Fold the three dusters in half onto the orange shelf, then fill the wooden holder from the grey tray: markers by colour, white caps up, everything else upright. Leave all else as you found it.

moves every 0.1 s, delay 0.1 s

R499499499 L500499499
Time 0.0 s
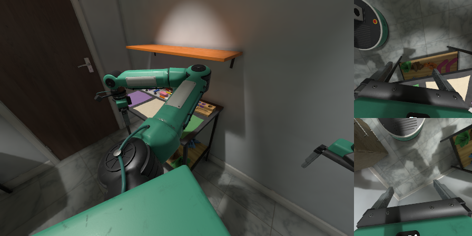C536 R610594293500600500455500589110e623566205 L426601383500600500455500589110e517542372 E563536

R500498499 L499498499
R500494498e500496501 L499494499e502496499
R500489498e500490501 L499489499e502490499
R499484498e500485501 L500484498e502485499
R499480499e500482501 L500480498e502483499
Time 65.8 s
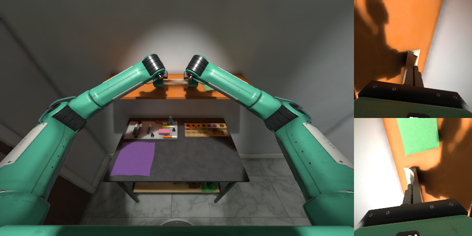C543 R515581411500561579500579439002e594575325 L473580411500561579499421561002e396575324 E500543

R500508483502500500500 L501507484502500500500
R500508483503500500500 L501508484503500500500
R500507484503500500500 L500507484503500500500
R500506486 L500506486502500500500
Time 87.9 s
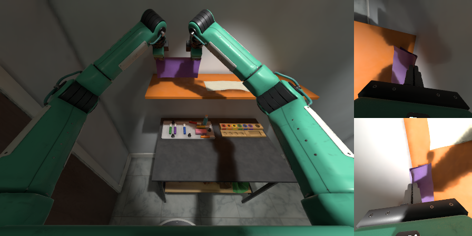C543 R518554428499571570500570429002e577556330 L475554429501572570500430572002e416555330 E500543

R503503532 L499503532
R502502523 L498503523
R501501512 L497502512
hold
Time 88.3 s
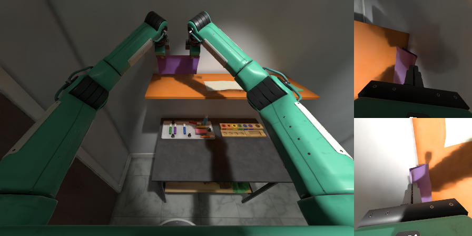C543 R518555439500571570500570429002e570553331 L475555439500571570499430571002e424553331 E500543

L498500499
hold
hold
hold
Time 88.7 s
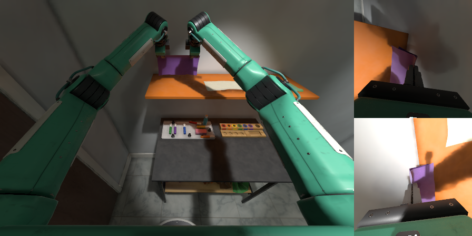C543 R518555439500571571500571429002e570553331 L475555439500571570499430571002e424553331 E500543

R501504496 L498503497
R501507493 L498506493
R501510490500501500500 L498511490501500501500
R500513488 L498513488
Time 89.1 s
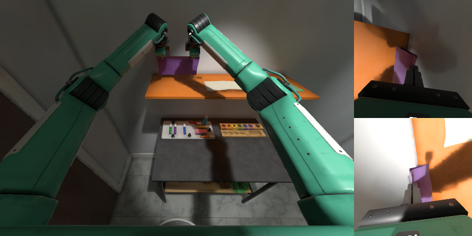C543 R518557437500571571500571429002e572555331 L475557437500571571500429571002e422555331 E500543

R500515487 L498516486
R500515487 L499515486
R500514487501501500500 L500515486
R501514487 L500514486501500500500
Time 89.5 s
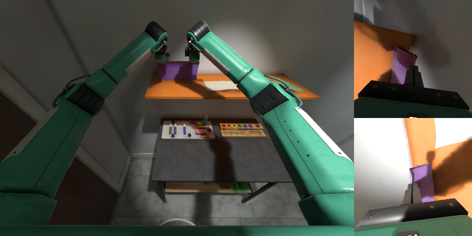C543 R517563432500570571499571430002e577561331 L475563432500570571500429570002e416560330 E500543

R500513486502500499500 L500513486502500500500
R500513486502500499500 L499512487503500500500
R500512486502500500500 L499511487
R501512487502500500500e512510496 L500512487502500500500
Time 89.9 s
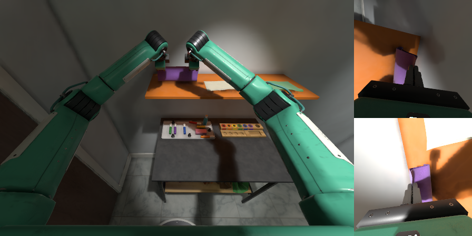C543 R517568427501568573500573432002e582566329 L475568427500568573500427568002e411566329 E500543

R501512487503500500500 L500511486503500501500
R501512486503500500500 L500511486
R500512485502500500500 L500511485502500500500
R500510486502500500500 L500511485502500500500
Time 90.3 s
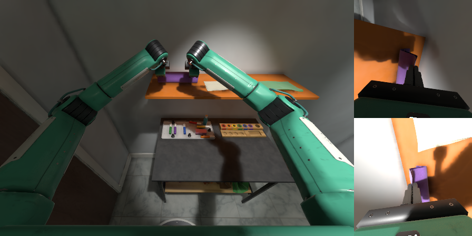C543 R517574422501565576500576435002e587570328 L475573422500566575500425566002e406570328 E500543

R500511485502500500500 L499511485503500500500
R500511484502500500500 L499509485503500500500
R500509484502500500500 L499510484502500500500e491508496
R500508484502500500500 L499510484502500500500e491507496
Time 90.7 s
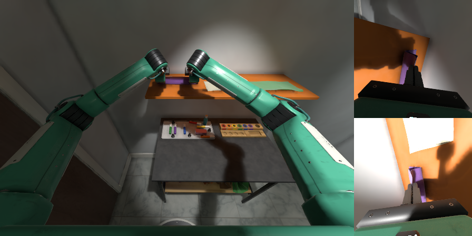C543 R517578416501563578500578437002e591575326 L475578416500563578500422563002e401575326 E500543

R499507483503500500500 L499509484502500500500
R499508483503500500500 L500509483502500500500
R500508483502500500500 L500508483503500500500
R501508483502500500500 L500508484
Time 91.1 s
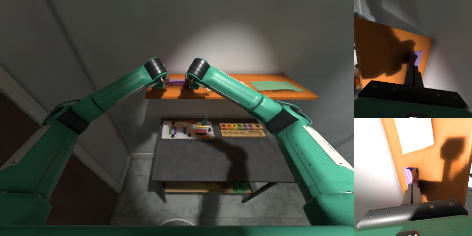C543 R517582409500560580500580440002e595578324 L475582410500560580500420560002e397578324 E500543

R500508483502500499500 L500508483502500500500
R500507484502500499500 L500508484502499500500
R500505487502500500500 L500506486502499500500
R500504490 L500504490502500500500
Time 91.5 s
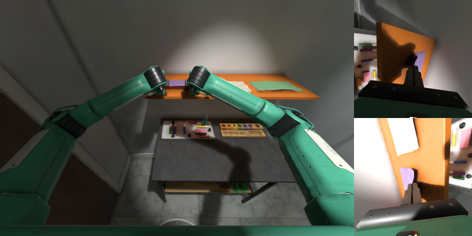C543 R517585403501558582500582442002e598582322 L475585404499558582500418558002e395582322 E500543

R500502494501500500500 L500502494
L500500497
hold
hold
hold
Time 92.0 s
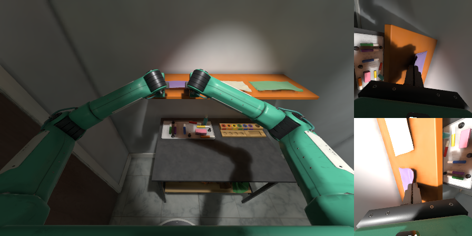C543 R517586402500557582500582443002e598582322 L475586402500557582500418557002e394582321 E500543

hold
L500498498
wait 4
R501499499
R501499499500501500514 L500498499500500500514
R501499499500501500506 L501498499500500500506
R501498499500500500504 L501498499500500500503
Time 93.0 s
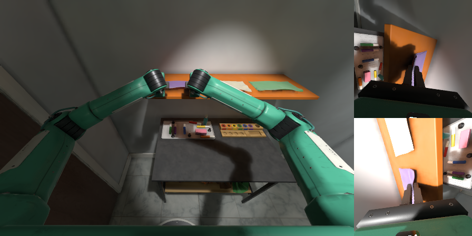C543 R517586402501557582500582443006e598582322 L475586402500557582500418557010e394582322 E500543

hold
R501498499500500500507 L500498499500500500504
L500497499
L500497499500500500503
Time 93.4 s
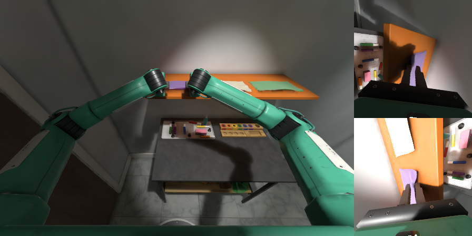C543 R518586402501557582500582443013e598582322 L475585402500557582500418557013e394582322 E500543

R501498499e501497500
L501499499
hold
R500499497500500501503 L501498497
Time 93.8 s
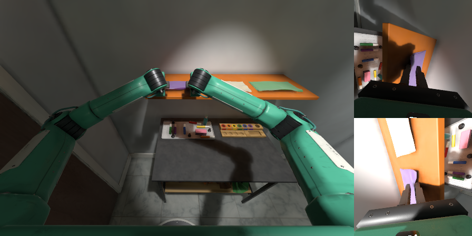C543 R518586403501557582500582443013e599582322 L476585403500557582500418557016e395582322 E500543

R500496495 L500496494
R500493491 L500493491500500500505
R500491487 L500491488
R500490485500500500504 L500490486
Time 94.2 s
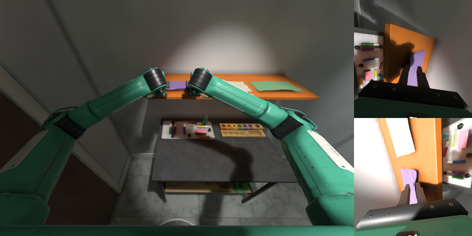C543 R518584400501557582499582443016e600581321 L476583400500558582500418558021e394581322 E500543

R500490485 L499491485
R499490485 L499491485e497494500
R499490485 L500491485
R500490480498500499512 L500489481498500500511
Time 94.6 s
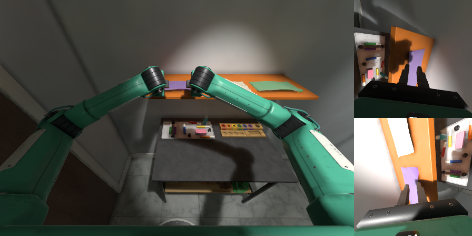C543 R518580394500557582499582443020e601580321 L476580394500557582500418557021e393579322 E500543

R501488472495500500500e501491501 L501488473495500500500
R501487465492500500512e503489501 L500487466492500500512
R500487460491500500500 L500487460490500500500
R499489463491500500506 L499488463491500500506
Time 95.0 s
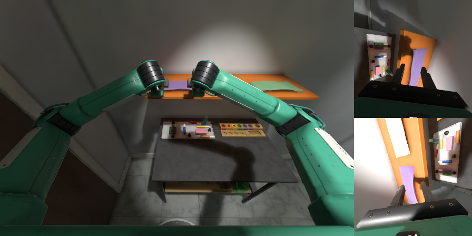C543 R518575381500565576499576435044e601576322 L476575381500565576500424565044e392576322 E500543

R498491472492500500500 L500491471492500501500
R499494483495500500500 L500494482
R499497492 L501497492497500500500
R500499497499500500500
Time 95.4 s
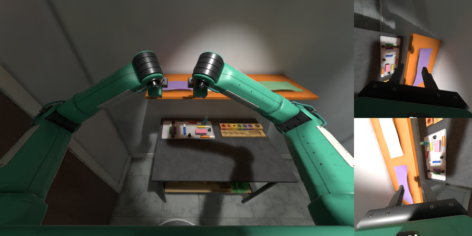C543 R518573373500570571499571430050e600575323 L476572373500571571501429571050e394574323 E500543

hold
hold
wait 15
R503504496499499500500 L500503496499503501500
R508509493498497500500 L500508493497506501500
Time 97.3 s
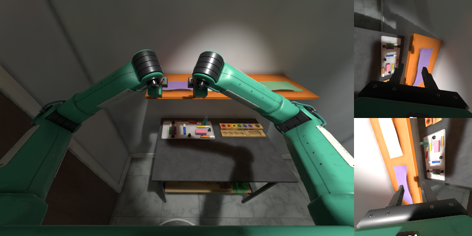C543 R518573373500571571499571429050e601575322 L476573373500571570501430571050e393575323 E500543

R514515489497495499500 L501514490494511502500
R519519486496494499500 L502518487493514502500
R521521484496494499500 L502520485492515503500
R521522484496494500500 L502521484491515503500
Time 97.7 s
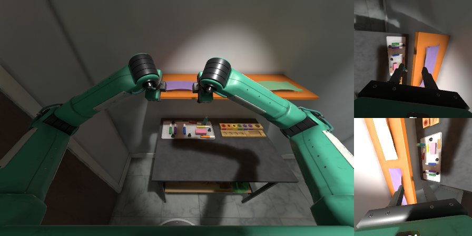C543 R524580368496574567505567426050e610580316 L476579369509577563515436576050e389579320 E500543

R520521484495493500500 L502521485491515502500e488509492
R520522485495493499500 L501521485491515502500
R519522485495493499500 L500521486492516503500
R519522486495493499500 L501521488492516503500
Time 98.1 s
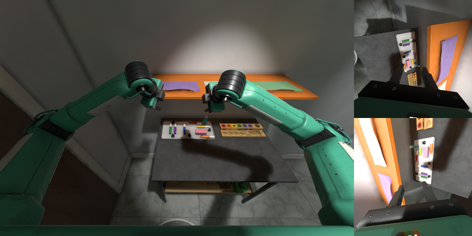C543 R532589363490578562513562423050e621585307 L477588363518585550534447578050e385582317 E500543

R520522486496493500500 L500522490492515503500
R520523487496494500500e526505473 L499522492493515503500
R519522488497494499500 L499520494497515505500
R518521490498493499500 L499519496503515507500
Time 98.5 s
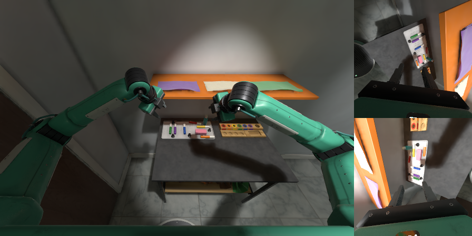C543 R541599358485582556521557421050e631587296 L477598360524590536553457573050e382586315 E500543

R517521491499493499500 L498518498506514508500
R518522492499493499500 L498518499506514508504
R518522493499493500500 L498518499506514508500
R518523494499493500500 L498519500506515508497
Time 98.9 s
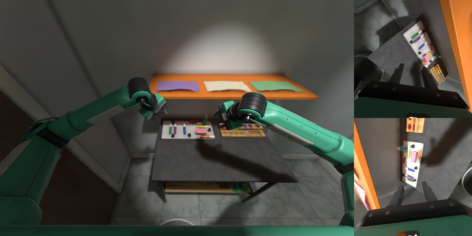C543 R548608355481583552530556423050e640588285 L476606360521590538572459557054e381587313 E500543

R517523493499493499500 L497519502507515508500
R517523492499493499500 L497519503506514508500
R518522492499494500500 L497519503506514508500
R518522493499494500500 L497518503506514508500
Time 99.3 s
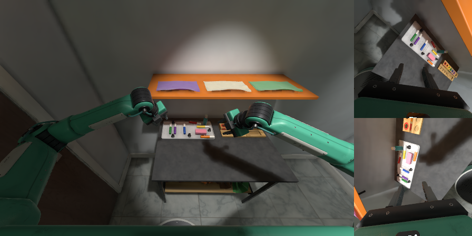C543 R556618352476584549538554425050e646587273 L476614361519589542586465537051e379589312 E500543

R518522493499493499500 L497519503507515508500
R518522493499493499500 L498520503507515508500
R518522494499493499500 L498520503506514508504
R517522494499493499500 L498520504506514508500e497500498
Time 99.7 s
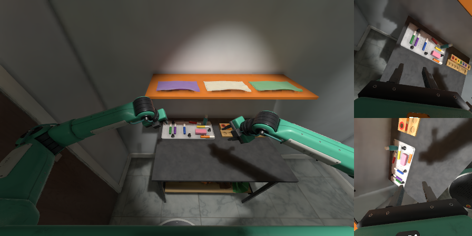C543 R564628350472585545545553428050e651585264 L475622363518587546595473514051e377590310 E500543

R517523493499493500500 L498519504506514507500
R517523493499493500500 L497519504506514507500
R517523493499494499500 L497519503506515508500
R517522493499494499500 L498519503507515508500
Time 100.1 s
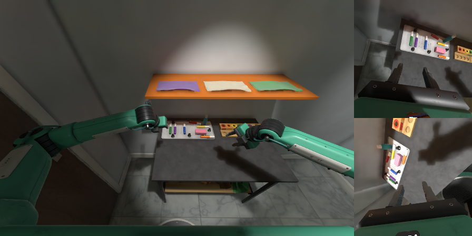C543 R571638347468586541553552433050e653583258 L474631365518585550598484492055e376590309 E500543

R519522493499493499500e504492491 L499518503507515508500
R519521493499493499500 L498517503506514507500
R515517495499495500500 L498514503505511506500
R510513496499496500500 L498511502504508505500
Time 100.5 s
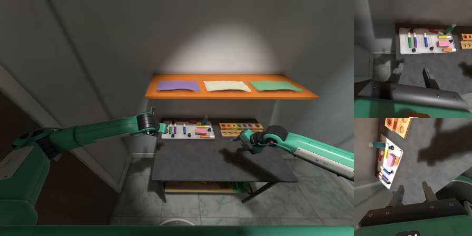C543 R579647345466587537560550437050e655580254 L474638367519582553596496471055e375591308 E500543

R505506498 L499506500
hold
R499499499
hold
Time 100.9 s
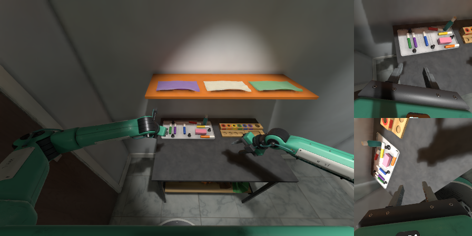C543 R581650345465587535561550438050e655580253 L474641367519582554594500466055e375592307 E500543

L499499499
hold
R498498499
L498500500
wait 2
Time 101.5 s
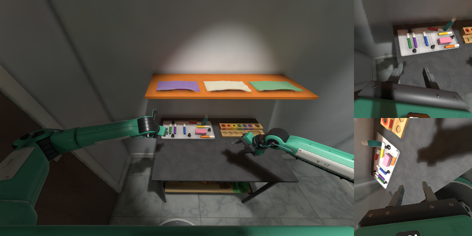C543 R581650345465587535561550438050e655580253 L473641368519582554594500466055e375592307 E500543

R499499499
hold
R499501499 L499501499
R499507499e499509502 L499506499e500505501
R499515499e499518502 L499515499e500513501
R499522499e499524502 L499522499e500521500
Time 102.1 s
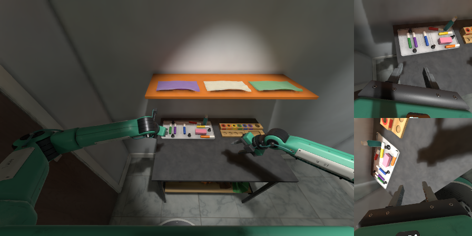C543 R581650345465587535561550438050e655581254 L473642368519582554594500466055e375593308 E500543

R499525499e499525502 L500525499e501524500
R499524499e499524502 L500524499e501524500
R499521499e499523502 L499521499e501522500
R499518499e500521501 L499518499e500520500
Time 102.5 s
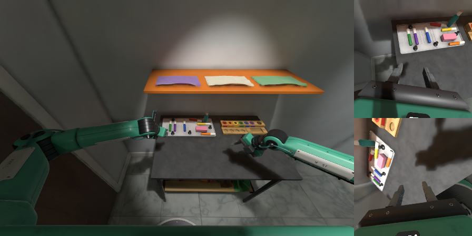C543 R581652345465587535561550438050e655582254 L473643367519582554594500466055e375593307 E500543

R499518498e500521501 L499518499e500520500
R499518499e500521501 L499519499e500520501
R499518499e500522501 L499518499e500520501
R499514499e500521501 L499514499e500518501
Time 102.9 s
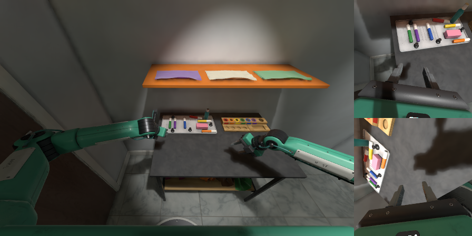C543 R580651345465587535561550438050e655582254 L473643368519582554594500466055e375593308 E500543

Le500511501
hold
L499499499
hold
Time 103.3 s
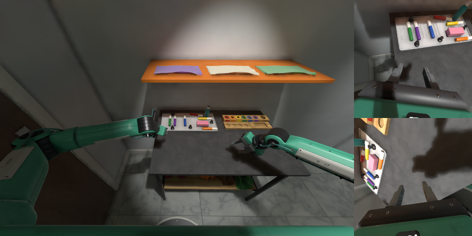C543 R580649345465587535561550438050e655580253 L473640367519582554594500466055e375591308 E500543

hold
hold
B501496500
B504489500
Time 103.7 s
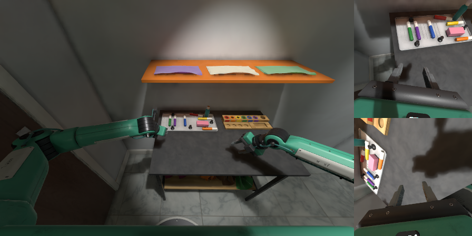C543 R580649345465587535561550438050e655580253 L473641368519582554594500466055e375591308 E500543

L501499499 B507479500
B510470500
B513462501
B515454501
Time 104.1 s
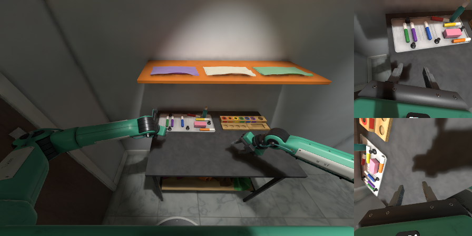C543 R581649345465587535561549438050e658580255 L474641368519582554594500466055e378592309 E500543

B517447500
R501500499 B519442500
B521438500
B522434501
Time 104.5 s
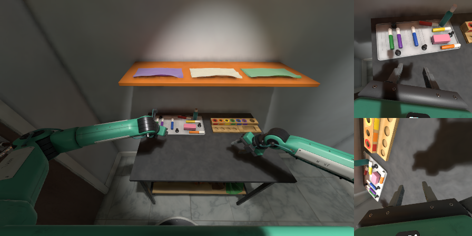C543 R581649345465587535561550438050e658580255 L473641368519582554594500466055e378591309 E500543

B523432501
B523431501
B522431500
B522433500
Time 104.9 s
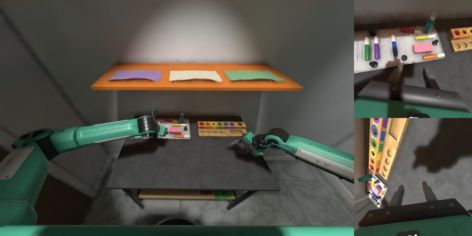C543 R581650345465587535561550438050e658580254 L473641367519582554594500466055e378591309 E500543

B521436500
B520441500
B518446501
B516453501
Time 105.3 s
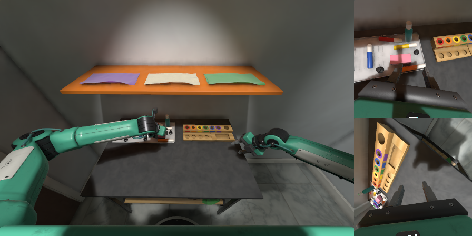C543 R580650345465587535561550438050e657580254 L473641367519582554594501466055e376591308 E500543

B513460500
B510468500
B508477500
B505486500
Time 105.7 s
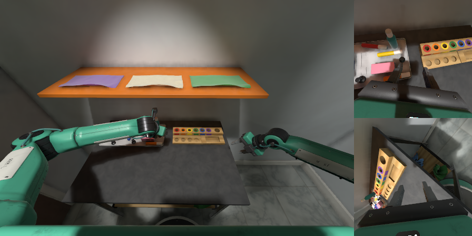C543 R580650345465587535561550438050e655580254 L473641367519582554594501466055e374591308 E500543

hold
hold
hold
hold
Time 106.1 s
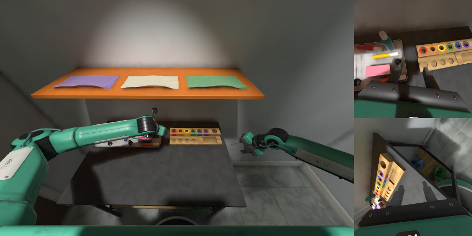C543 R580649345465587535561550438050e655580253 L473641367519582554594500466055e374591307 E500543

L501500500500501500500
hold
L499499499
hold
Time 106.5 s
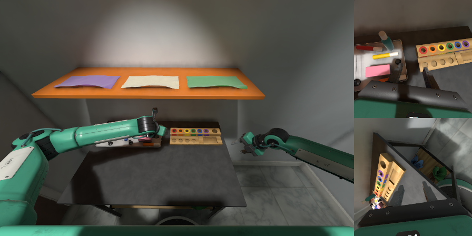C543 R580650345465587535561550438050e655580253 L473641368520582554594500466055e374591307 E500543

hold
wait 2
E506507
E518519
E526526
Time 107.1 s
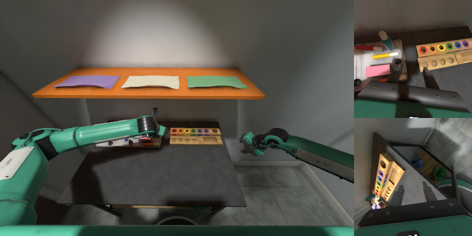C544 R582649344465587535560550438050e655580252 L475641368520582554594500465055e375591309 E501544

E522522
hold
hold
hold
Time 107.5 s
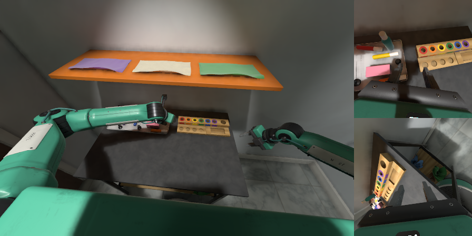C548 R591648337468587538555550433050e656578240 L486639370525582552590500457055e382589320 E506548

hold
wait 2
L495501506
L490503513
L484505523
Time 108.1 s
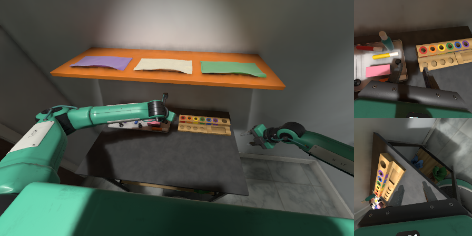C549 R591648337468587538555550433050e656578239 L486639372525582552590500457055e382589320 E506549

L481505529
L479505533
L478505534
L478506533e497495500
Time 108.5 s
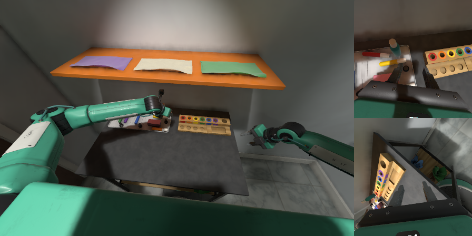C549 R591648337468587538555550433050e656578239 L478642384525582552590500457055e380588318 E506549

L480507532e499495501
L484509529
L489513526
L496515520
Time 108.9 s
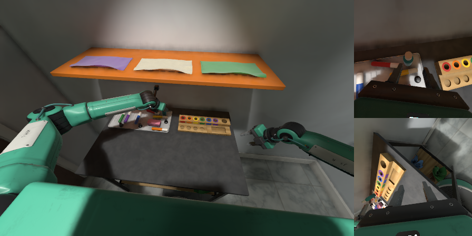C549 R591648337468587538555550433050e657578239 L471646397525582552590500457055e380588319 E506549

L501514516
L504514512
L504514510
L503512507500500500500
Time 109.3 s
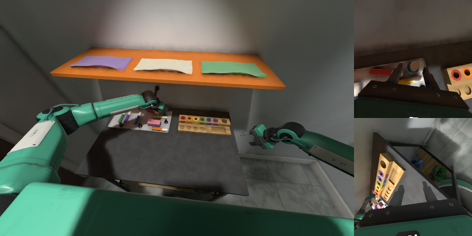C549 R591648337468587538555550433050e656578239 L471652404525582552590500457055e385590321 E506549

L503508505
L501504502
L500501500
hold
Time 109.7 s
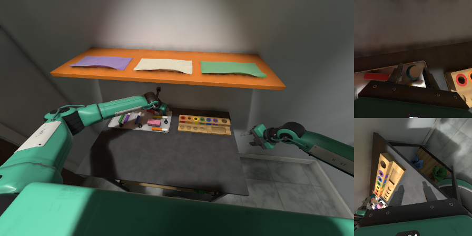C549 R591648337468587538555550433050e656578239 L473656406525582552590500457055e387592321 E506549

hold
hold
hold
L500499499
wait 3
L499499499500500500495
hold
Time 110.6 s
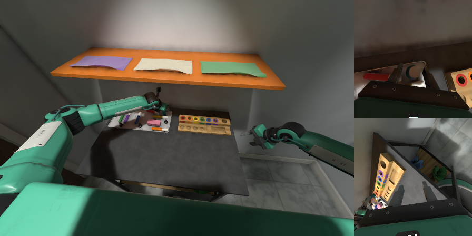C549 R591648337468587538555550433050e656578239 L473656406525582552590500457052e387592322 E506549

L499498499500500500495
hold
L500499499500500500495
hold
